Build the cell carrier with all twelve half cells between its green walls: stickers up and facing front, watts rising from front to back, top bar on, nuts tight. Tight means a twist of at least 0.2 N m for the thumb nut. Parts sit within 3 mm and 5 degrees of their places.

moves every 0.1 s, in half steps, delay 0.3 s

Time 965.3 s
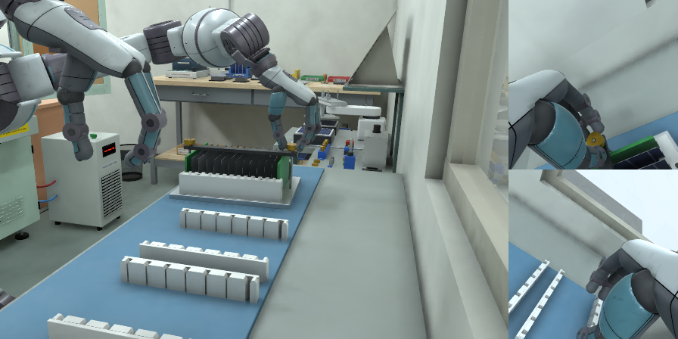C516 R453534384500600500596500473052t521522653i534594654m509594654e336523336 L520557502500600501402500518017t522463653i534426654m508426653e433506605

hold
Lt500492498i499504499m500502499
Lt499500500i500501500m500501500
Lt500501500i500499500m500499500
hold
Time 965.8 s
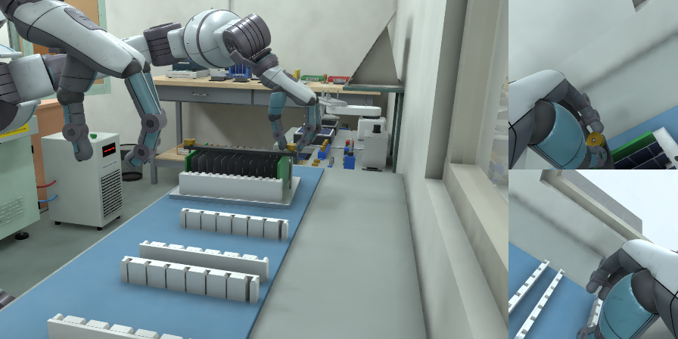C516 R453534384500600500596500473052t521522653i534594654m509594654e336523336 L520557502500600500402500522017t522463653i533425654m508426653e433507607

Lt500500499i500499500m500498500
L500502500t500501500i500498500m500498500
Lt500504500i500494500m500495500e498494501
Lt500508500i500490500m500490501
Lt500509500i500488500m500488501
Lt500510500i500489500m500487501
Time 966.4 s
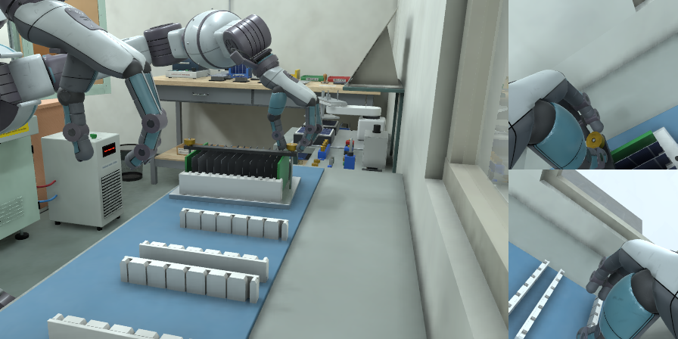C516 R453534384500600500596500473052t521522653i534594654m509594654e336523336 L520557502500600500402500522022t522466653i534423654m508424653e433508607

Lt500506500i500492500
Lt500503500
hold
hold
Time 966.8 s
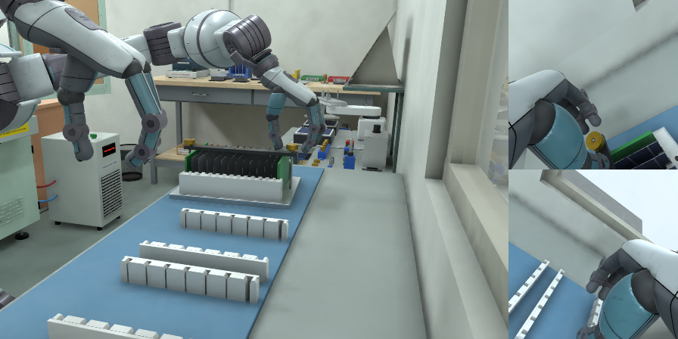C516 R453534384500600500596500473052t521522653i534594654m509594654e336523336 L520557502500600500402500522045t522475653i534410654m508411654e433507607

L498504501
L496512501
L496514501
L498512501
hold
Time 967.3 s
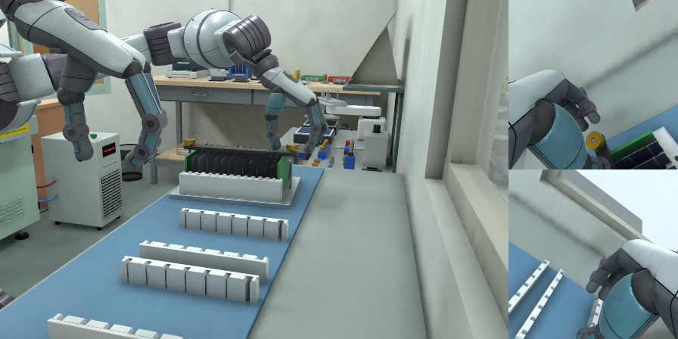C516 R453534384500600500596500473052t521522653i534594654m509594654e336523336 L519558502500600500402500522052t521479653i534406654m508406655e433507607

Lm501499500
hold
hold
hold
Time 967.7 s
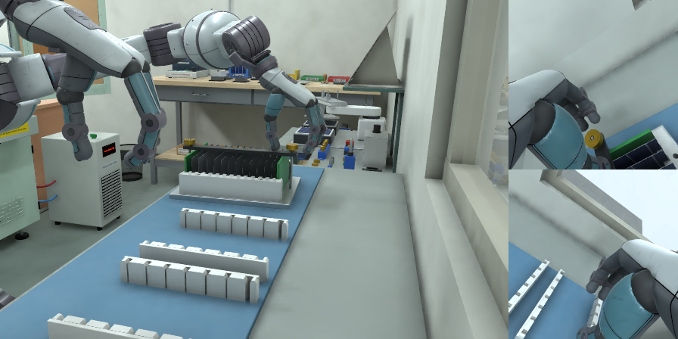C516 R453534384500600500596500473052t521522653i534594654m509594654e336523336 L519558503499600500402499522051t521478653i534406654m509406655e433507607

L514500497
L528492494
L534490499
L531494508
L533498516e504500492
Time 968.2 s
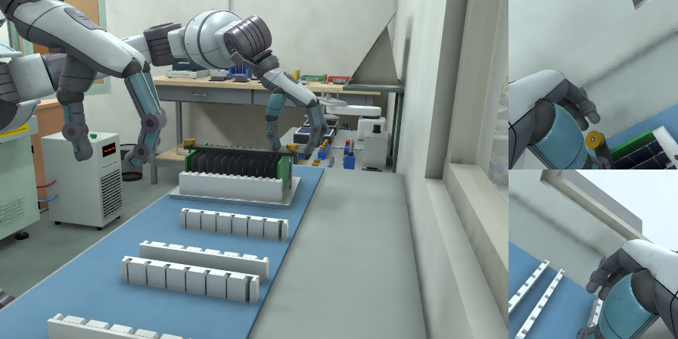C516 R453534384500600500596500473052t521522653i534594654m509594654e336523336 L521558502499600500402499522052t522478653i534406654m509405655e433507607

L541500515t499495499e506502487
L544502497t499492499e510502475
L540502475t501490499e514502463
R501502497502500499500 L521500457t503490500
